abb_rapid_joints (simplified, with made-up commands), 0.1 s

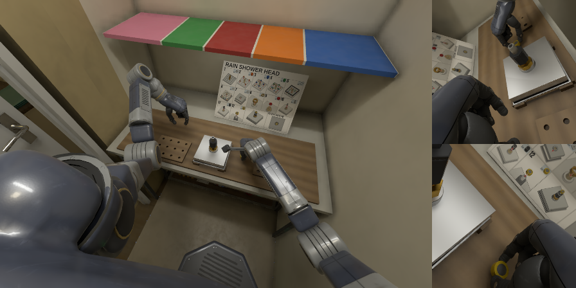R joints -9 36 -42 66 5 -61 31, 546 82 37, 0 0 -100, 94 34 0, 8, tips 15 31 124, 15 64 125, 7 44 67, -10 40 59, -21 40 54. L joints 34 54 -1 52 39 -112 -93, 528 385 155, 0 0 -100, -31 95 0, 20, tips 15 -22 124, 15 -72 125, 6 -43 74, -10 -40 66, -21 -39 60. Torso joints 656. Camera 103 31 689, 56 23 -80, 39 -92 0
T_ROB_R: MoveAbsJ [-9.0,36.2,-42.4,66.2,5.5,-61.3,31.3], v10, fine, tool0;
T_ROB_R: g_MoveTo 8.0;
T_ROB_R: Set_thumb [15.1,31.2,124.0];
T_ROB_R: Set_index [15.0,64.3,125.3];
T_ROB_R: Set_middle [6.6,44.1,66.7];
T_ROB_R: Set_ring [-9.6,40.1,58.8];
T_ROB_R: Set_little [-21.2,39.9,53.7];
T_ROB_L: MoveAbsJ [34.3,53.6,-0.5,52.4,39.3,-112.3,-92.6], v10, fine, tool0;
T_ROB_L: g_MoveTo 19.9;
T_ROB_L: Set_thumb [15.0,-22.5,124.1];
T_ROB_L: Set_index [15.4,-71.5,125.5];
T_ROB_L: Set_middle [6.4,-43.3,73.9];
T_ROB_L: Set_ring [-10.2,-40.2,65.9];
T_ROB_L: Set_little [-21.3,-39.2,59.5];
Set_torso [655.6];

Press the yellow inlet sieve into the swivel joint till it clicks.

T_ROB_R: MoveAbsJ [-8.0,37.2,-43.9,68.0,6.6,-63.5,31.8], v80, fine, tool0;
T_ROB_R: g_MoveTo 0.0;
T_ROB_R: Set_thumb [16.0,44.2,120.9];
T_ROB_R: Set_index [17.0,51.5,121.6];
T_ROB_R: Set_middle [6.6,44.1,64.5];
T_ROB_R: Set_ring [-9.6,41.1,57.5];
T_ROB_R: Set_little [-21.1,40.7,52.3];
T_ROB_L: MoveAbsJ [34.3,53.7,-0.5,52.5,39.4,-112.4,-92.6], v10, fine, tool0;
T_ROB_L: g_MoveTo 19.7;
T_ROB_L: Set_thumb [15.3,-21.7,124.1];
T_ROB_L: Set_index [15.3,-71.3,125.4];
T_ROB_L: Set_middle [6.3,-43.4,74.2];
T_ROB_L: Set_ring [-10.3,-40.4,66.6];
T_ROB_L: Set_little [-21.1,-39.2,59.3];
